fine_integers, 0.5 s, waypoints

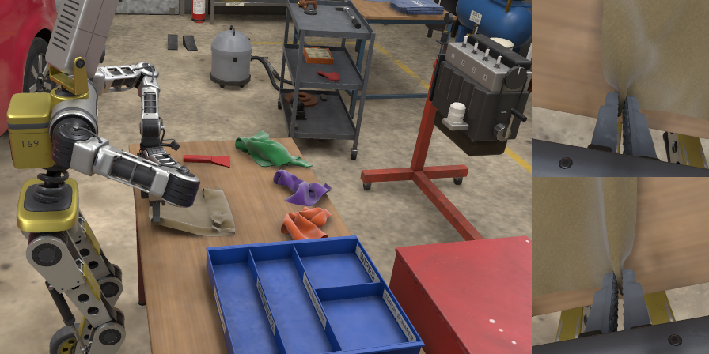R 271 -69 55, 0 0 -100, 0 -100 0, 7. L 272 135 56, 0 0 -100, 0 -100 0, 7. Base. Camera 149 -1706 1130, 24 84 -49, 97 -23 7
27094,-6915,5516,31409,-3,35,728,27167,13527,5557,31383,36,-29,731,0,0,0

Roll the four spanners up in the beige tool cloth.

32981,-6814,15032,31402,-1,9,717,32871,13640,14893,31395,26,-51,697,12,0,0
